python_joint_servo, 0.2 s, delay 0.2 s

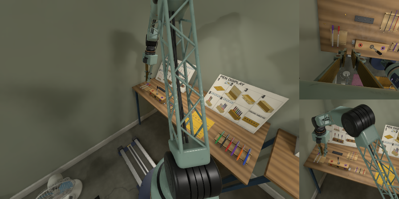R joints 31 38 91 7 56 55, 739 -384 164, -1 13 -99, -100 0 1, 20. Torso joints 7. Camera 45 158 684, 58 -47 -67, -63 -78 0
arm.servo_j([0.540, 0.666, 1.581, 0.125, 0.975, 0.954])
arm.gripper.move(0.020)
torso.move(0.007)

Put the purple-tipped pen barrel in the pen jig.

arm.servo_j([0.628, 0.857, 1.314, 0.362, 1.253, 0.778])
